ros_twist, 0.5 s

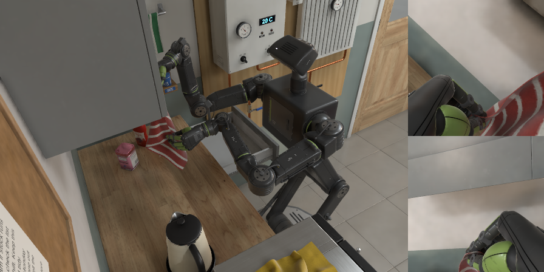R 564 -165 1406, 36 73 -58, 93 -21 31, 0, tips 14 42 124, 21 50 126, 4 49 127, -12 47 122, -28 49 109. L 561 -108 1215, 69 -68 -24, -71 -71 -3, 0, tips 15 -42 124, 22 -50 126, 3 -46 125, -13 -47 122, -28 -49 110. Base. Camera 802 875 2002, -29 -73 -62, -90 43 -9

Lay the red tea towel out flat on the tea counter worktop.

right_twist: {linear: {x: 0.040, y: 0.002, z: -0.020}, angular: {x: -0.10, y: -0.10, z: 0.03}}
right_gripper: {position: 0.000}
right_thumb: {thumb_x: 0.000, thumb_y: 0.000, thumb_z: 0.000}
right_index: {index_x: 0.000, index_y: 0.000, index_z: 0.000}
right_middle: {middle_x: 0.000, middle_y: 0.000, middle_z: 0.000}
right_ring: {ring_x: 0.000, ring_y: 0.000, ring_z: 0.000}
right_little: {little_x: 0.000, little_y: 0.000, little_z: 0.000}
left_twist: {linear: {x: 0.041, y: 0.062, z: 0.012}, angular: {x: 0.37, y: -0.03, z: -0.07}}
left_gripper: {position: 0.000}
left_thumb: {thumb_x: 0.000, thumb_y: 0.000, thumb_z: 0.000}
left_index: {index_x: 0.000, index_y: 0.000, index_z: 0.000}
left_middle: {middle_x: 0.000, middle_y: 0.000, middle_z: 0.000}
left_ring: {ring_x: 0.000, ring_y: 0.000, ring_z: 0.000}
left_little: {little_x: 0.000, little_y: 0.000, little_z: 0.000}
cmd_vel: {linear: {x: 0.000, y: 0.000}, angular: {z: 0.000}}
